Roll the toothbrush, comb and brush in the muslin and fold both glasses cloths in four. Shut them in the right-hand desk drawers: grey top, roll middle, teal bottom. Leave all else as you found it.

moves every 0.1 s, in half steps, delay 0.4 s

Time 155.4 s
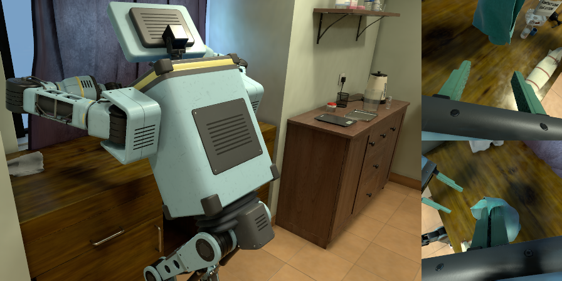C521 R425577631437571468455500590002e534560651 L417609596511564576599500486060e360563497

hold
hold
hold
hold
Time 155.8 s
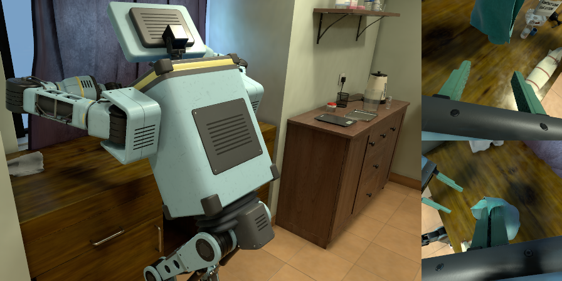C521 R425577631437571468455500590002e534560651 L417609596511564576599500486060e360563497

hold
hold
hold
hold
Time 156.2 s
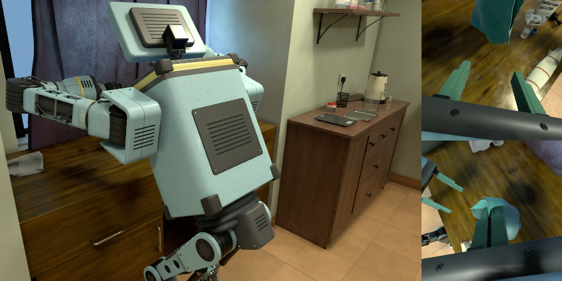C521 R425577631437571468455500590002e534560651 L417609596511564576599500486060e360563497

hold
hold
hold
hold
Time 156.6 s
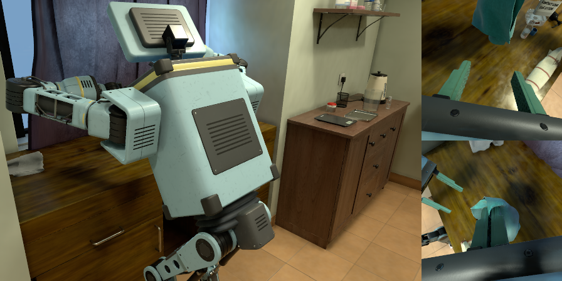C521 R425577631437571468455500590002e534560651 L417609596511564576599500486060e360563497

hold
hold
hold
hold
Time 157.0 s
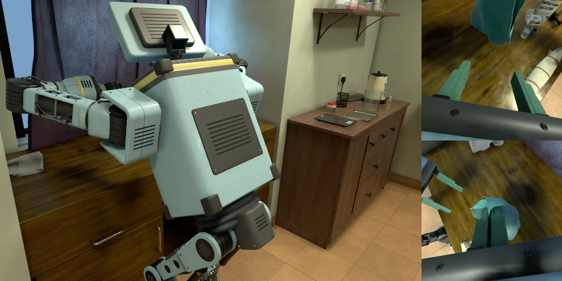C521 R425577631437571468455500590002e534560651 L417609596511564576599500486060e360563497

hold
hold
hold
hold
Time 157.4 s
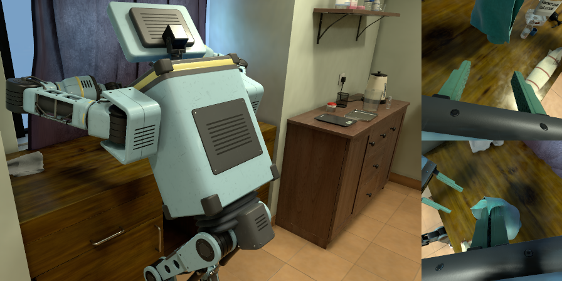C521 R425577631437571468455500590002e534560651 L417609596511564576599500486060e360563497

hold
hold
R500500500500510500500 L502502500500498500480
R500500500500522500500 L504504500500494500500
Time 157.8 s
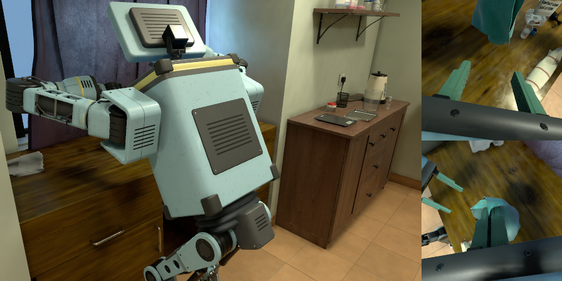C521 R425577631437571468455500590002e534560651 L417609596511564576599500486060e360563497

R500498500500528500500 L506504503502494500500
R498498500502528500500 L506504503502494500500
R498500500502528498500e507480495 L506506503502494498500
R498500500500528498500 L506508503502494498500
R498500498500528500500 L506506503502496500500
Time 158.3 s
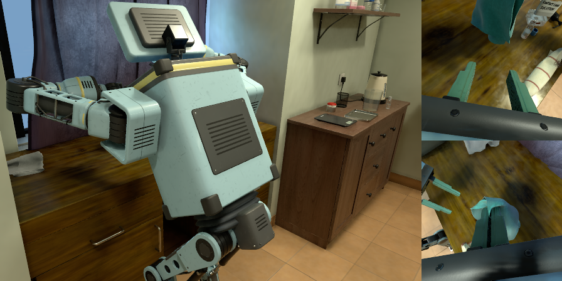C521 R425577632433571477467500595002e536559650 L418610597509564576599500488040e361564499

R498500498500526500500 L506504503502496500500
R500500500500526500500 L506506503500494500500
R502502500500528498500 L504506502502494500500
R502500500500528498500e495478493 L506506503502494500500
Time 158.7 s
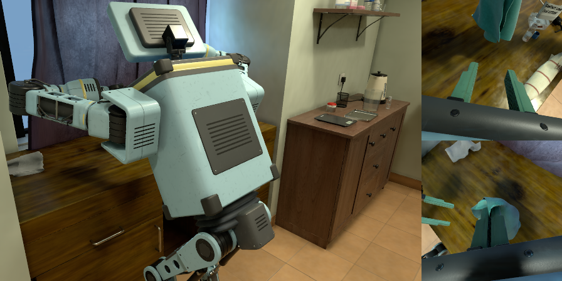C521 R424577632431571490485500599002e537555649 L419611597506563578600500492040e361566501

R500500498500528500500 L506506501502494500500e507498515
R500500500500528500500 L506506503e505500512
R500500502500528498500 L506504505502496500500
R500504502500528498500 L504508502502494500500
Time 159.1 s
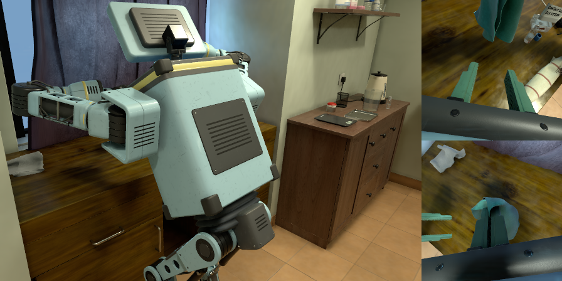C521 R424577631430572504505500600002e536552648 L420612598503562578600500496040e361568503

R498496500500528500500 L504502502
R498500500500526498500 L506506503502496500500
R498500502500526498500 L506506503502494500500
R500500502500528498500e470496499 L504506502502494500500
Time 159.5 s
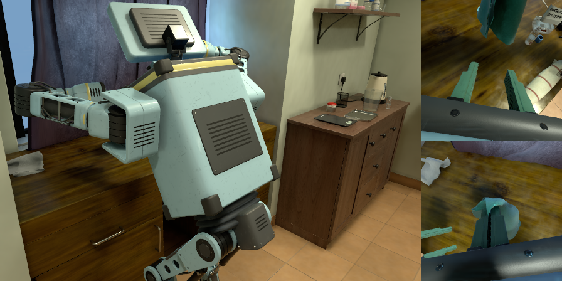C521 R424578632433572518525500597002e533548647 L421613598500561579600500500040e362569506

R500500498498528498500 L504504504504496500500
R500500498498528498500 L504506504502496500500
R498498500500528498500 L504506502502496500500
R500500500500528500500 L506504503502496500500
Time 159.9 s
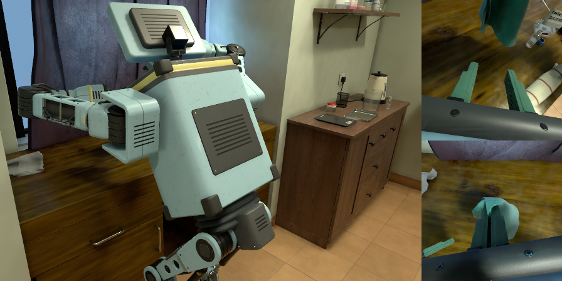C521 R424577632438573531544499590002e527545647 L422614599497560580600500504040e363571508

R500502498500526500500 L506504503502496500500
R502500498500516498500
hold
hold
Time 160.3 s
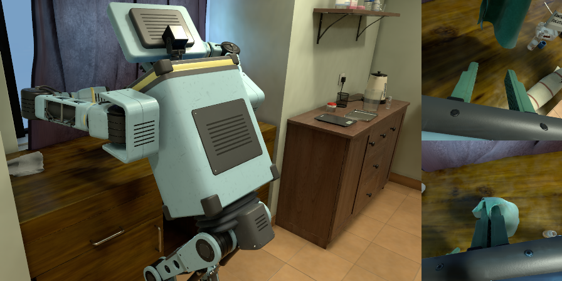C521 R424577632448574543564500577002e520542645 L423616600494558581600500507040e364573511

R500500500
hold
hold
hold
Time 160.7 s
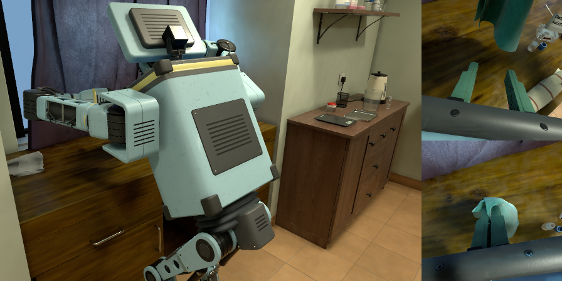C521 R424577631452574547569499572002e518541644 L424616600493558581600500508040e364574512

hold
hold
hold
hold
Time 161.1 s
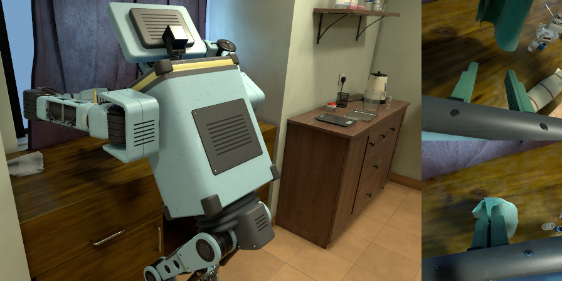C521 R424577631452574547569499573002e518541644 L424616600493558581600500508040e364574512

hold
hold
hold
hold
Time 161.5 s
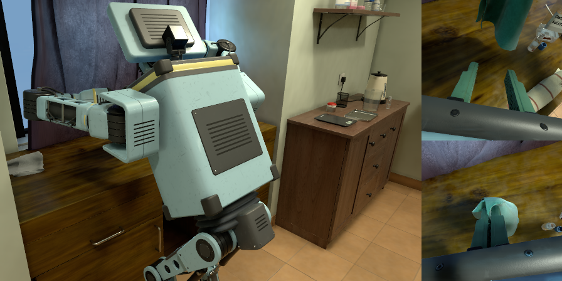C521 R424577631452574547569499573002e518541644 L424616600493558581600500508040e364574512

hold
hold
hold
hold
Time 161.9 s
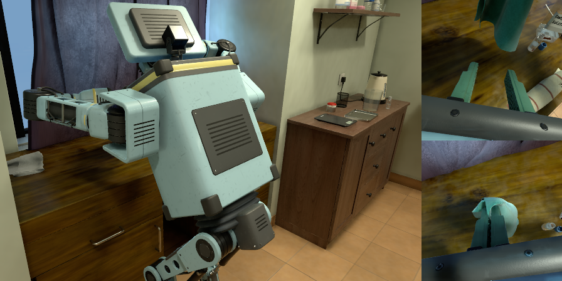C521 R424577631452574547569499573002e518541644 L424616600493558581600500508040e364574512

hold
hold
hold
hold
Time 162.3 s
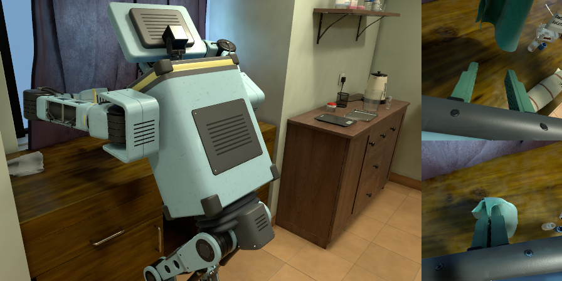C521 R424577631452574547569499573002e518541644 L424616600493558581600500508040e364574512

hold
hold
hold
hold
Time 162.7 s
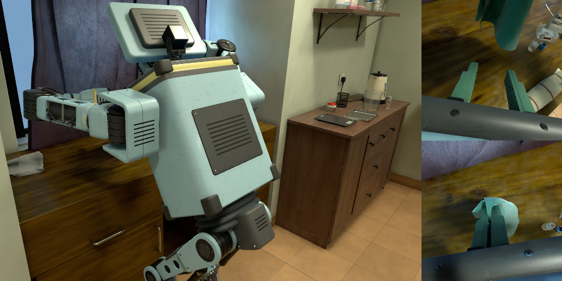C521 R424577631452574547569499573002e518541644 L424616600493558581600500508040e364574512

hold
hold
hold
hold
hold
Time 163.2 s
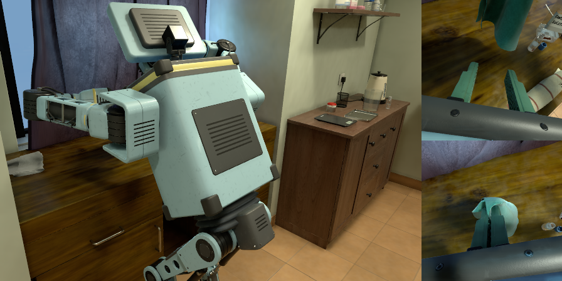C521 R424577631452574547569499573002e518541644 L424616600493558581600500508040e364574512

hold
L489506509516500501490
L480510516530500503500
L476514518534500503500e492564473
L478512516534500503500e496560474
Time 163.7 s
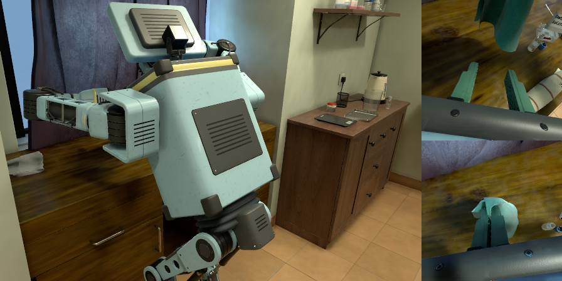C521 R424577631452574547569499573002e518541644 L424616600493558581600500508040e364574512

L489508509522500502500
hold
hold
hold
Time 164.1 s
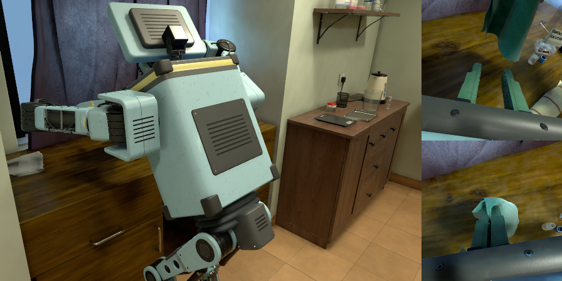C521 R424577631452574547569499573002e518541644 L419619604492536593600500508030e363586506

hold
hold
hold
hold
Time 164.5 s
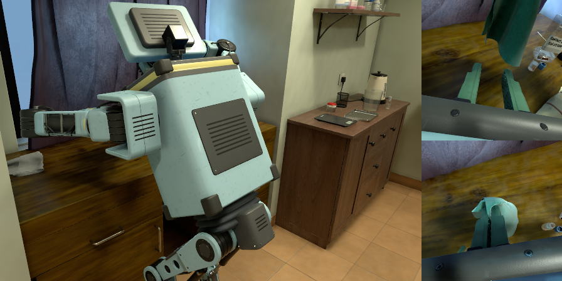C521 R424577631452574547569499573002e518541644 L419619604492534594600501508030e363588506

hold
hold
hold
hold
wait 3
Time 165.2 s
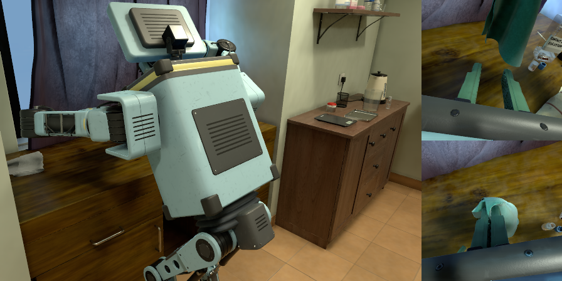C521 R424577631452574547569499573002e518541644 L419619604492535594600501508030e363588506

L485488531500502500496
L472476564500506500500
L465470577500508500500e504464520
L468474569500506498500e506464523
L480482542
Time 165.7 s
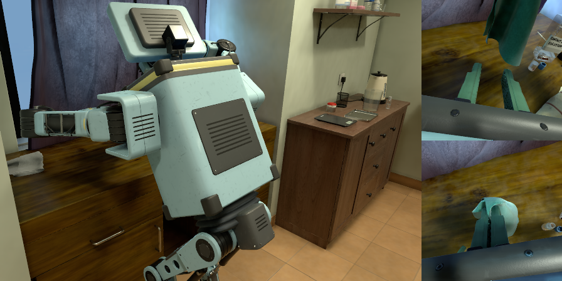C521 R424577631452574547569499573002e518541644 L419619604492535593600500508030e363587506

R500500500 L493492513500502500500
L500498500
hold
hold
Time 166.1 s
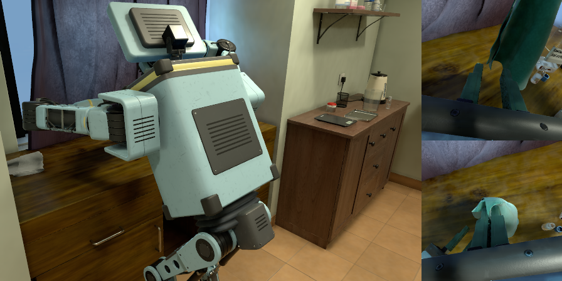C521 R424578632452574547569499573002e518541644 L412613620497535594600500504026e364581510

hold
hold
hold
L500510518
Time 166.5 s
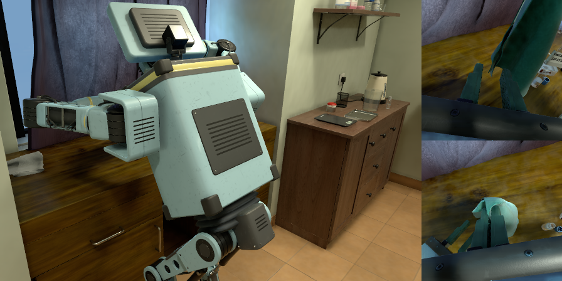C521 R424577632452574547569499573002e518541644 L412612620497534594600500503026e364581510

L501520536
L500522544
L500518540
L502512524
hold
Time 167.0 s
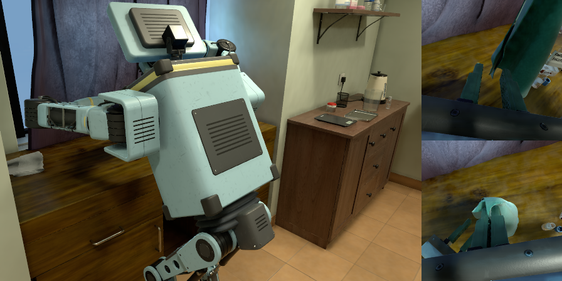C521 R424577631452574547569499573002e518541644 L412614624497535594600500503026e365582513

hold
hold
hold
hold
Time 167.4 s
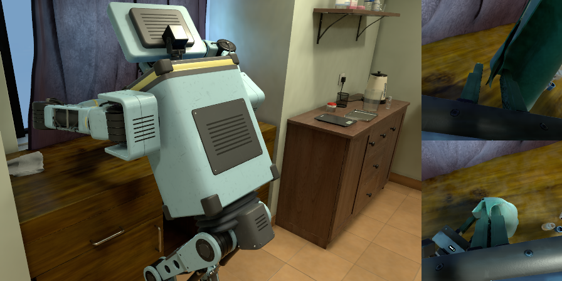C521 R424577632452574547569499573002e518541644 L412617629497534594600500503026e367585517

hold
L498500498
L495502492
L491504483
hold
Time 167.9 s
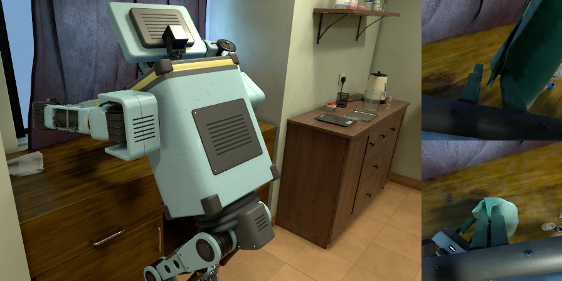C521 R424577632452574547569499573002e518541644 L412617629497534594600500503026e367585517

L496500496
hold
L500500500
hold
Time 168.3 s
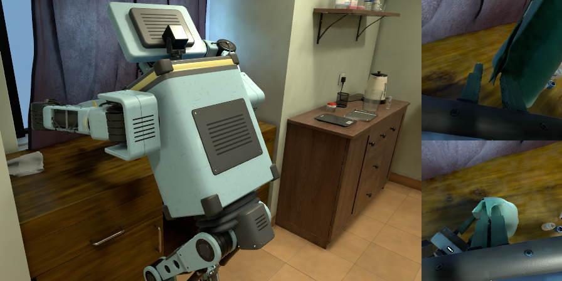C521 R424577631452574547569499573002e518541644 L411618627497534594600500503026e366585515

L500500500500500500474
hold
hold
hold
hold
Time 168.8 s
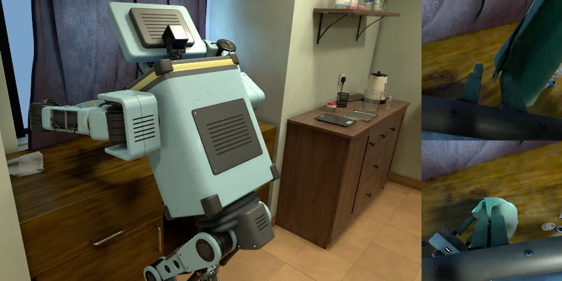C521 R424577632452574547569499573002e518541644 L411618627497534594600500503021e366585515

hold
hold
hold
hold
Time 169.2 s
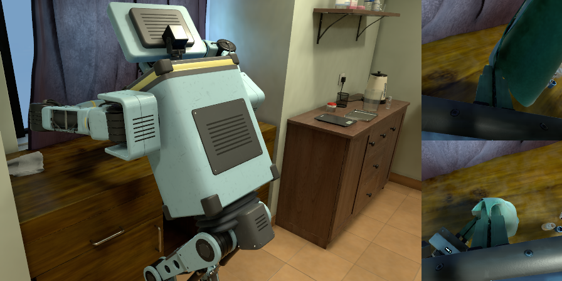C521 R424577632452574547569499573002e518541644 L411618627497534594600500503002e366585515

hold
hold
hold
hold
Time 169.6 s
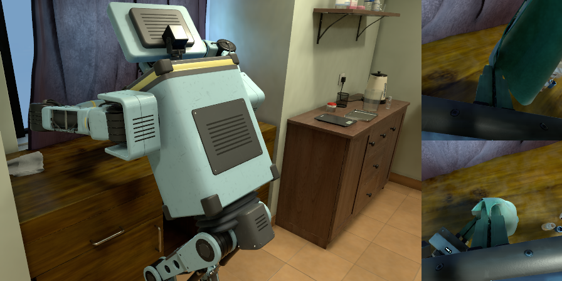C521 R424577632452574547569499573002e518541644 L411618627497534594600500503002e366585515

hold
hold
hold
hold
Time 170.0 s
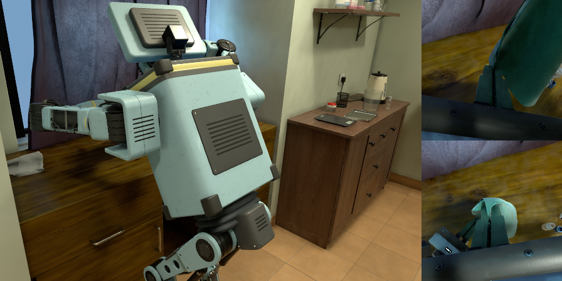C521 R424577632452574547569499573002e518541644 L411618627497534594600500503002e366585515

hold
hold
hold
hold
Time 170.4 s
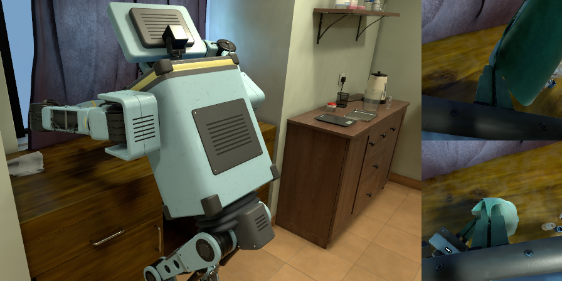C521 R424577632452574547569499573002e518541644 L411618627497534594600500503002e366585515

hold
hold
hold
hold
hold
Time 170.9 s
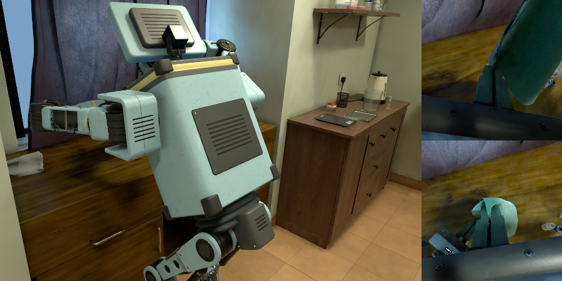C521 R424577632452574547569499573002e518541644 L411618627497534594600500503002e366585515

hold
hold
hold
hold
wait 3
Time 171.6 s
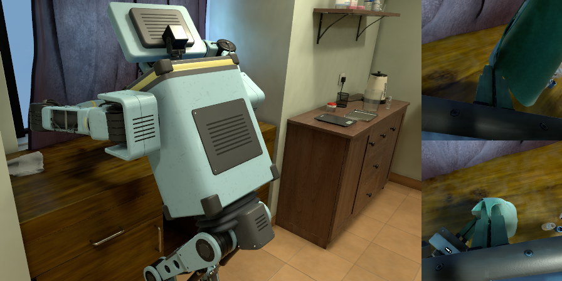C521 R424577632452574547569499573002e518541644 L411618627497534594600500503002e366585515

R500500500500498500500 L498500498
R496504500500490496500 L491498493492504503500e494466495
R492508499503482490500 L483494486485508509500e494438495
R492508499503478486500 L479492482481510510500
R492508499503476486500 L479492482481510510500
R492508499503476486500 L479492484481510510500
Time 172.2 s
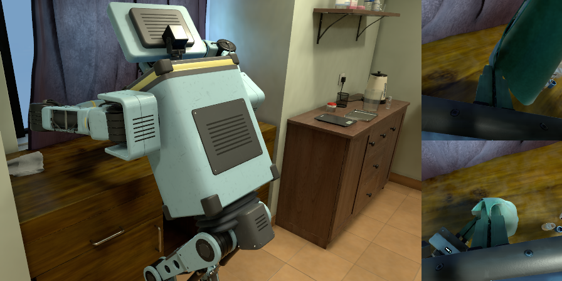C521 R424578631451574546567499574002e518541644 L410618626497535594600500503002e366583514

R492508499503476486500 L479492484481510510500
R492508499503476486500 L479492482481510510500
R492508499503476488500e496500500 L479490482481510510500
R492510499503476488500e496500500 L479490482479510508500
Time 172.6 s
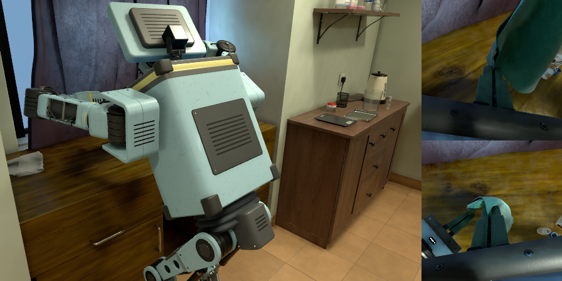C521 R422579631451578539554491584002e517543645 L406616623501547588600508495002e365568512

R492510501505476486500 L479490482479508508500
R492512499503476486500 L479490482481508510500
R492510499503476486500 L479488482481510510500e530438501
R492510501503476486500 L479486482481510510500e520458496
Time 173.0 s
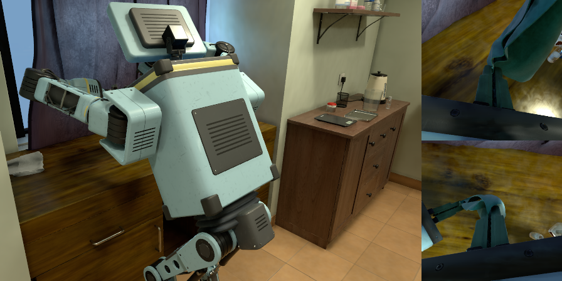C521 R420581631453582533537485592002e516543645 L402614619503559581598514486002e368551511

R492510501503476486500 L481488482481510510500e509480493
R492510501503476488500 L481488482481510510500e495500488
R492510499503476488500 L482488480481510510500e485516487
R490512499503476486500 L482486480481510510500e481522486
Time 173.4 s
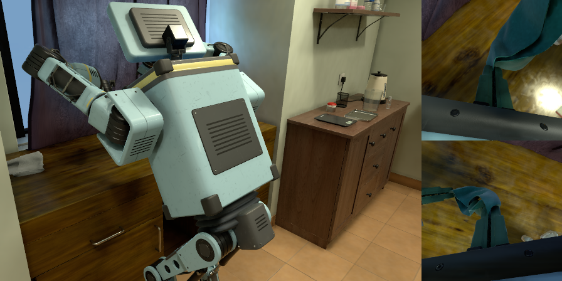C521 R419583631456586527518479596002e514544645 L397612615504570572596518478002e374538510

R488514497505476486500 L481486482481510508500e485522493
R488516497505476486500 L481486484481510508500
R488516497503476486500 L483488484481510510500
R490514497503476486500 L485484485481510510500
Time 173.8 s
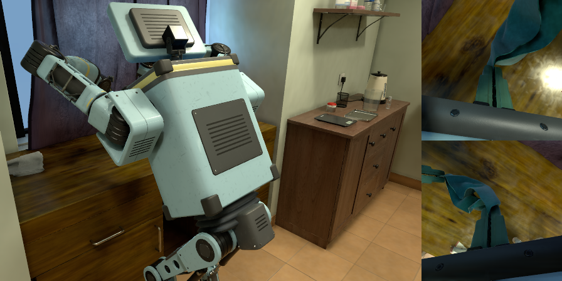C521 R417586631460589521499476597002e511545645 L393609611503579561592522468002e371540507

R490512497503476486500 L483482484481510510500
R488514497503476486500 L481484484481510510500
R488514497503476488500 L483486484483510511500
R488514497503476488500 L485486485483510509500
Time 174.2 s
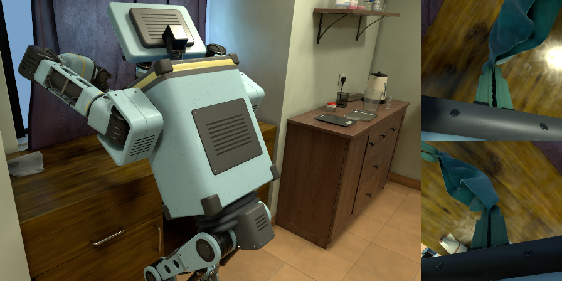C521 R415589631466592517479475594002e506546644 L389606608501587549588523458002e371540508

R488512497503478486500e475498490 L485486487481508510500
R486512495503476486500e471496487 L485488487481508510500
R486512495505476486500 L483488486481510510500
R488514495503476486500 L483486486481510510500
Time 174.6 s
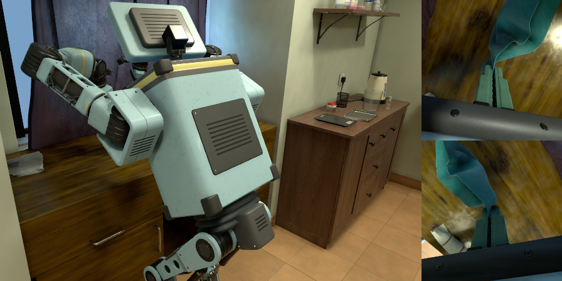C521 R412592630472595514460475588002e500548643 L386602604498593537583523449002e373539509

R488512495503476486500 L485486487481510510500
R488510497503476488500 L485486487481510510500
R488510497503478488500 L487488485483508509500
R492508497503486492500 L491492491490506505500
